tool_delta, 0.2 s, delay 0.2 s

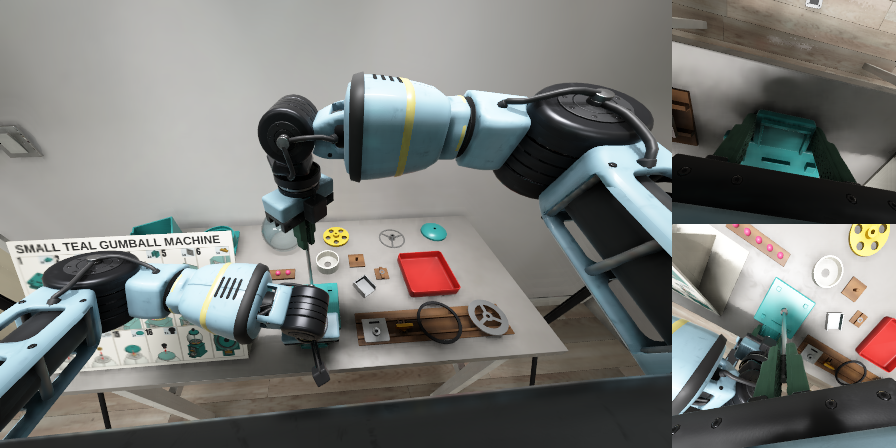R -58 312 299, 0 100 0, 66 0 75, 7. L -51 562 212, -1 99 17, -100 0 -7, 64. Base. Camera 577, 0 67 74, 100 0 0

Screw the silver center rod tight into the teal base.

R499499500500500596493 L500500500500500500486
